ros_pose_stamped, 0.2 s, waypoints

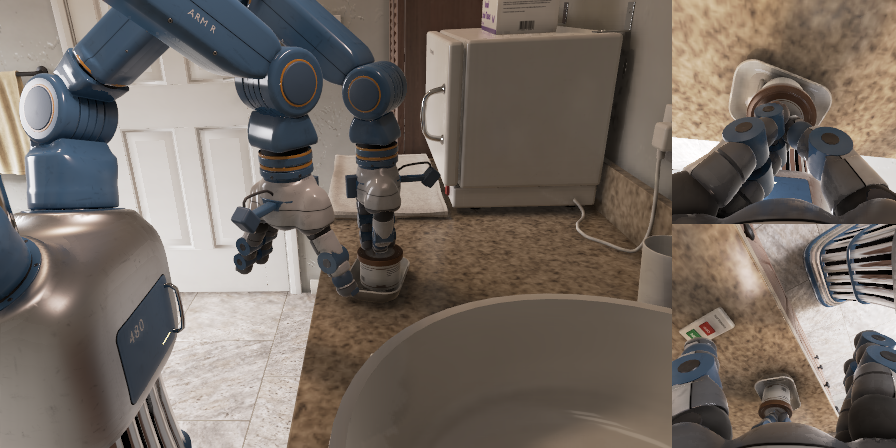R 436 -113 121, 0 0 -100, -87 50 0, 115, tips 0 -72 115, 15 71 117, -15 70 117. L 537 47 85, 1 0 -100, 18 -98 0, 0, tips 0 8 116, 16 -5 118, -17 -5 118. Camera 534 -662 408, -8 92 -39, 100 6 -5
right_pose: {position: {x: 0.4355, y: -0.1126, z: 0.1215}, orientation: {x: -0.499, y: 0.866, z: -0.002, w: 0.001}}
right_gripper: {position: 0.1146}
right_thumb: {thumb_x: 0.0000, thumb_y: -0.0720, thumb_z: 0.1155}
right_index: {index_x: 0.0155, index_y: 0.0707, index_z: 0.1174}
right_middle: {middle_x: -0.0150, middle_y: 0.0702, middle_z: 0.1172}
left_pose: {position: {x: 0.5372, y: 0.0470, z: 0.0848}, orientation: {x: -0.996, y: -0.091, z: -0.005, w: 0.001}}
left_gripper: {position: 0.0000}
left_thumb: {thumb_x: 0.0000, thumb_y: 0.0078, thumb_z: 0.1159}
left_index: {index_x: 0.0156, index_y: -0.0049, index_z: 0.1182}
left_middle: {middle_x: -0.0166, middle_y: -0.0046, middle_z: 0.1180}

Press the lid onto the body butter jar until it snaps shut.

right_pose: {position: {x: 0.4380, y: -0.1126, z: 0.1203}, orientation: {x: -0.499, y: 0.866, z: -0.001, w: 0.000}}
right_thumb: {thumb_x: 0.0000, thumb_y: -0.0721, thumb_z: 0.1155}
right_index: {index_x: 0.0156, index_y: 0.0708, index_z: 0.1173}
right_middle: {middle_x: -0.0157, middle_y: 0.0707, middle_z: 0.1175}
left_pose: {position: {x: 0.5366, y: 0.0476, z: 0.0666}, orientation: {x: -0.996, y: -0.091, z: 0.000, w: 0.002}}
left_gripper: {position: 0.0002}
left_thumb: {thumb_x: 0.0000, thumb_y: 0.0080, thumb_z: 0.1161}
left_index: {index_x: 0.0150, index_y: -0.0057, index_z: 0.1186}
left_middle: {middle_x: -0.0155, middle_y: -0.0063, middle_z: 0.1189}
